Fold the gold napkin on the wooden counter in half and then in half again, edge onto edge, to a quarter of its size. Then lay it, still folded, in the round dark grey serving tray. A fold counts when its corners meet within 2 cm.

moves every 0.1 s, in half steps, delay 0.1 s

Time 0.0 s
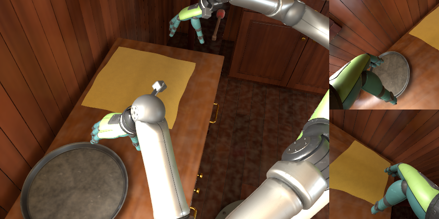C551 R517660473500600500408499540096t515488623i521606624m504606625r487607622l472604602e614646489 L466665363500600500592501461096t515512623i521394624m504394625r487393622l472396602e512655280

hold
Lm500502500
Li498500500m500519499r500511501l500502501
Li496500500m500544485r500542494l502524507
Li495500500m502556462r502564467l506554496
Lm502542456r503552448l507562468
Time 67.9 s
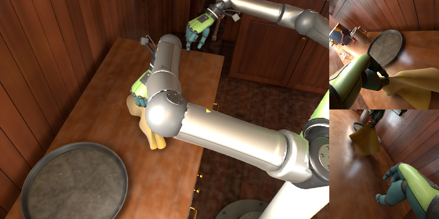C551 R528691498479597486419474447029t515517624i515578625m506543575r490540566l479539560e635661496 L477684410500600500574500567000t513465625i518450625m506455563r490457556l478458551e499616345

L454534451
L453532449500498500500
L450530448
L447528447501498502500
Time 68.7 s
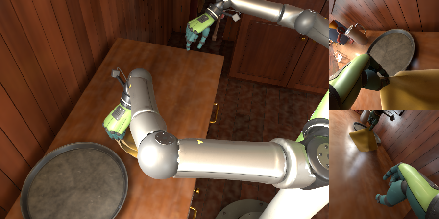C551 R527691498479597486419474447029t515517624i515578625m506543575r490540566l479539560e635661496 L456698387500600500571500570000t512465625i518450625m506455563r490457556l478458551e495625327

L445516446e502512466
L445516446t505476491e501526462
L447518445
L446518443
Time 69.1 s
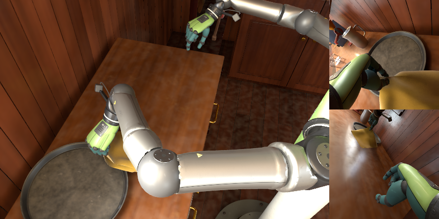C551 R528691498479597486419474447029t515517624i515578625m506543575r490540566l479539560e635661496 L444702375500600500571500570000t512465625i518450625m506455563r490457556l478458551e496629318

L447516445
L450516448
L452514452
L455514454
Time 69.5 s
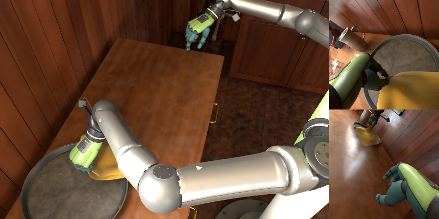C551 R527691498479597486419474447029t515517624i515578625m506543575r490540566l479539560e635661496 L433706363500600500571500570000t512465625i518450625m506455563r490457556l478458551e496633313

L458514455e501504493
L459512459
L461512463
L467512467
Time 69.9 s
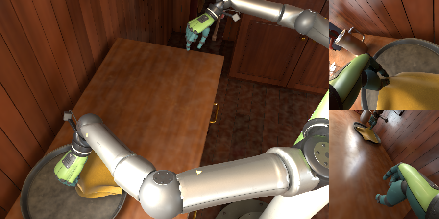C551 R527691498479597486419474447029t515517624i515578625m506543575r490540566l479539560e635661496 L423709354500600500571500570000t512465625i518450625m506455563r490457556l478458551e497635311

L480506480
hold
hold
L500500500
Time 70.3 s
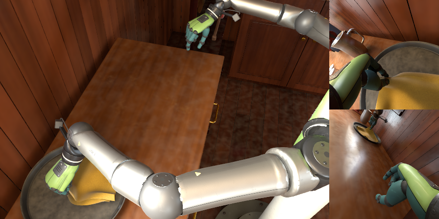C551 R527691498479597486419474447029t515517624i515578625m506543575r490540566l479539560e635661496 L419710349500600500571500570000t512465625i518450625m506455563r490457556l478458551e497636310

hold
L496506495
L488516488
L483522481
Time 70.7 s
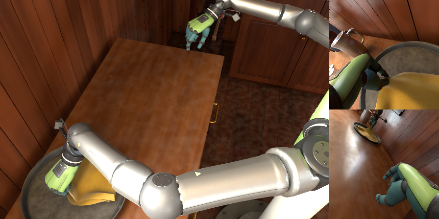C551 R528691498479597486419474447029t515517624i515578625m506543575r490540566l479539560e635661496 L418711348500600500571500570000t512465625i518450625m506455563r490457556l478458551e497637311

L480522480
L478522479e497522503
L478522479
L479520479
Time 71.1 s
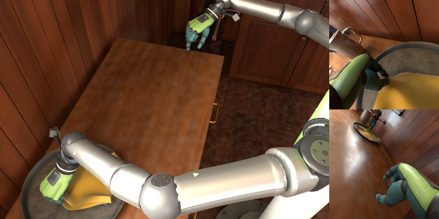C551 R527691498479597486419474447029t515517624i515578625m506543575r490540566l479539560e635661496 L413716344500600500571500570000t512465625i518450625m506455563r490457556l478458551e496640312

L478516481
L481510482
L484508483
L488504488
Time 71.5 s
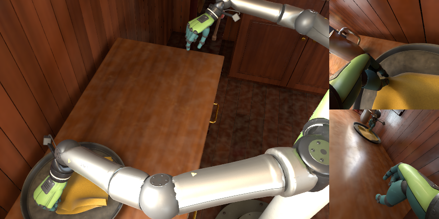C551 R527691498479597486419474447029t515517624i515578625m506543575r490540566l479539560e635661496 L409719339500600500571500570000t512465625i518450625m506455563r490457556l478458551e496643313

hold
hold
hold
Lt505481493i503517493m500500501r500501501
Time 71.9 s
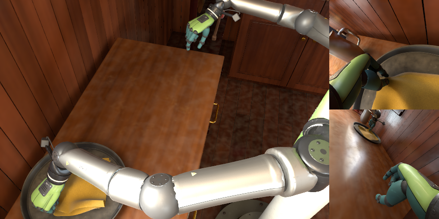C551 R527691498479597486419474447029t515517624i515578625m506543575r490540566l479539560e635661496 L408719338500600500571500570000t512465625i517450625m506455563r490457556l478458551e496643314

Lt504497498i500498499m500501505r500502504l501501504
Lt503513499i498479500m500502508r500502508l501502507
Lt503518499i498471501m500500506r500502508
Lt501519499i498470498m500500506
Lt500510500i499487499m500500502r500501503l500500502
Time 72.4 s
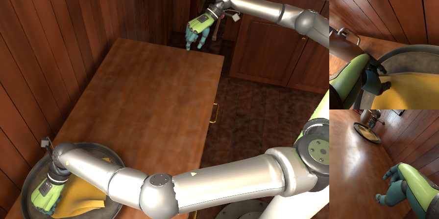C551 R527691498479597486419474447029t515517624i515578625m506543575r490540566l479539560e635661496 L408719338500600500571500570021t515478624i515429626m506456570r490459564l479460558e496643314

Li500498499m500501504
hold
Li500502500m500500502
L499498498
L497496497
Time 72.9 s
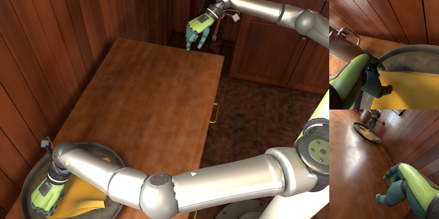C551 R527691498479597486419474447029t515517624i515578625m506543575r490540566l479539560e635661496 L408719338500600500571500570030t515484624i515422625m506457574r490460566l479460559e496643314

L496496495
L494494496
L493490494
L493480494
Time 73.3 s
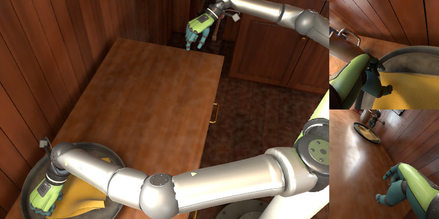C551 R527691498479597486419474447029t515517624i515578625m506543575r490540566l479539560e635661496 L407718337500600500571500570030t515484624i515423625m506457574r490460566l479460559e496643314

L496472495
L497460497
L497448497
L502438499
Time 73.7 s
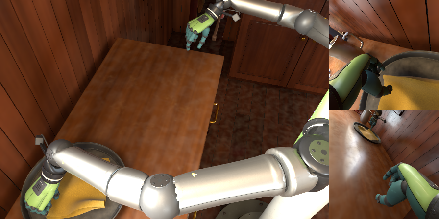C551 R527691498479597486419474447029t515517624i515578625m506543575r490540566l479539560e635661496 L406712337500600500571500570030t515484624i515423625m506457574r490460566l479460559e496641312

L508432507e506468489
L525438522498500501500
L549450535496500502500
L567466542497500503500
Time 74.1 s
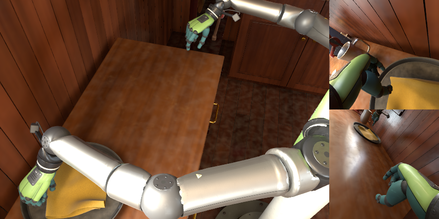C551 R527691498479597486419474447029t515517624i515578625m506543575r490540566l479539560e635661496 L409699339500600500571501570030t515484624i515423625m506457574r490460566l479460559e497635309

L575476545497500503500
L582484546496500502500
L586490549496500502500e506488489
L586496549496500502500e503488497
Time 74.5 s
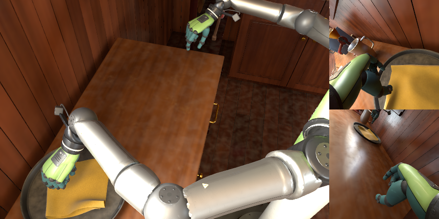C551 R527691498479597486419474447029t515517624i515578625m506543575r490540566l479539560e635661496 L424692348497600497571504570030t515484624i515423625m506457574r490460566l479460559e499633303

L587500551496500502500e500492504
L586502549496500502500
L585502547496500502500
L582502544496500502500
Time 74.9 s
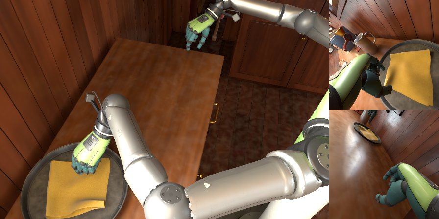C551 R527691498479597486419474447029t515517624i515578625m506543575r490540566l479539560e635661496 L443692359494600494571508570030t515484624i515423625m506457574r490460566l479460559e500631303

L581502542e492492526
L578502541498500501500e493488532
L575502539496500502500
L572504538496500502500
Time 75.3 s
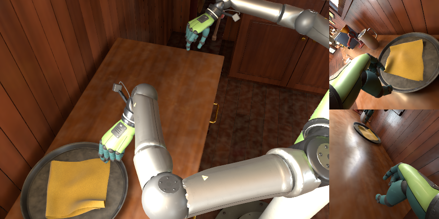C551 R527691498479597486419474447029t515517624i515578625m506543575r490540566l479539560e635661496 L460692368491599492571511569030t515484624i515423625m506457574r490460566l479460559e498630308

L568502535496500502500
L551502525
L523502512
hold
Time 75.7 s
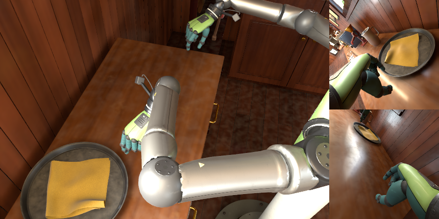C551 R528691498479597486419474447029t515517624i515578625m506543575r490540566l479539560e635661496 L474692375489599490571515569030t515484624i515423625m506457574r490460566l479460559e496629315

hold
hold
hold
hold
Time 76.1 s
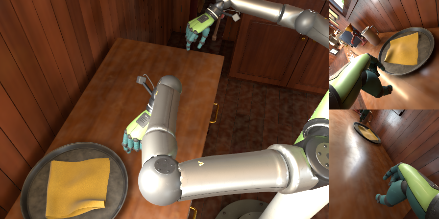C551 R527691498479597486419474447029t515517624i515578625m506543575r490540566l479539560e635661496 L474692376490599490571514569030t515484624i515423625m506457574r490460566l479460559e496629316

hold
hold
hold
hold
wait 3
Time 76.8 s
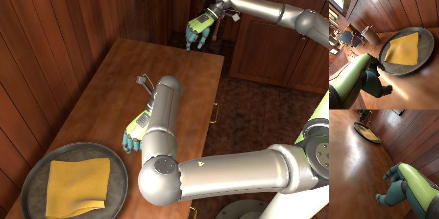C551 R527691498479597486419474447029t515517624i515578625m506543575r490540566l479539560e635661496 L474692376490599490571514569030t515484624i515423625m506457574r490460566l479460559e496629316

hold
hold
hold
hold
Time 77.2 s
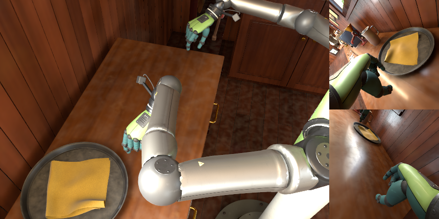C551 R527691498479597486419474447029t515517624i515578625m506543575r490540566l479539560e635661496 L474692376490599490571514569030t515484624i515423625m506457574r490460566l479460559e496629316

done
